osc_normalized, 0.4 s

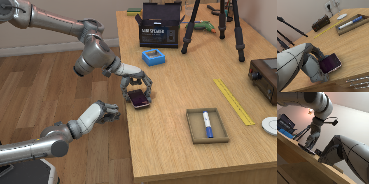R 581 308 22, 29 80 -53, 18 50 85, 0, tips 17 42 135, 18 54 135, 7 47 80, -11 44 71. L 562 444 25, 9 4 -100, -54 -84 -8, 61, tips 12 -13 134, 26 -90 136, 7 -90 135, -11 -45 67. Camera 1196 -265 656, -56 63 -54, 77 63 -6

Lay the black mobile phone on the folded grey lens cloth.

[0.000, 0.000, 0.000, 0.000, 0.000, 0.000, 1.00, 0.000, 0.000, 0.000, 0.000, 0.000, 0.000, 0.000, 0.000, 0.000, 0.000, 0.000, 0.000, 0.000, 0.000, 0.000, 0.000, 0.000, 0.000, -0.31, -0.002, -0.001, 0.000, 0.000, -0.001, 0.000, 0.000, 0.000, 0.000, 0.000, 0.007, 0.018]
